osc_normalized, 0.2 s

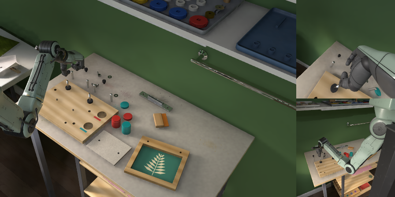R 575 374 100, 3 8 -100, 97 24 4, 15, tips 22 33 129, 23 80 131, 8 52 89, -13 49 79. Base. Camera 19 -813 1148, 48 54 -69, 77 -63 5

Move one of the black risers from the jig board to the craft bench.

[-0.163, -0.089, 0.006, 0.020, -0.002, -0.005, 0.75, 0.000, 0.000, 0.000, 0.000, 0.000, 0.000, 0.000, 0.000, 0.000, 0.000, 0.000, 0.000, 0.000, 0.000, 0.000]
